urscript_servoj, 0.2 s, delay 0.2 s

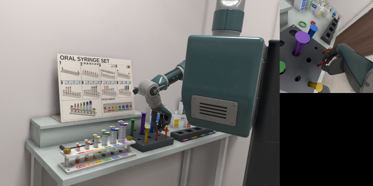R joints 105 63 -132 124 -108 98 -11, 368 -328 89, 1 2 -100, -29 -96 -2, 8, tips 15 35 125, 24 59 126, 6 58 125, -10 41 66, -21 39 60. Torso joints 755. Base. Camera -87 645 411, 50 -85 -15, -85 -52 10
servoj([1.8346, 1.1004, -2.3006, 2.1631, -1.8878, 1.7129, -0.1923])
rq_move(234)
set_thumb([0.015, 0.035, 0.125])
set_index([0.024, 0.059, 0.126])
set_middle([0.006, 0.058, 0.125])
set_ring([-0.010, 0.041, 0.066])
set_little([-0.021, 0.039, 0.060])
set_torso([0.755])
set_base([0.000, 0.000, 0.0000])

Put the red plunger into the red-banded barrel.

servoj([1.8479, 1.1074, -2.2956, 2.1681, -1.8792, 1.7246, -0.2009])
rq_move(255)
set_thumb([0.016, 0.045, 0.122])
set_index([0.023, 0.054, 0.124])
set_middle([0.007, 0.054, 0.124])
set_ring([-0.010, 0.041, 0.064])
set_little([-0.021, 0.039, 0.058])
set_base([0.000, 0.000, -0.0002])
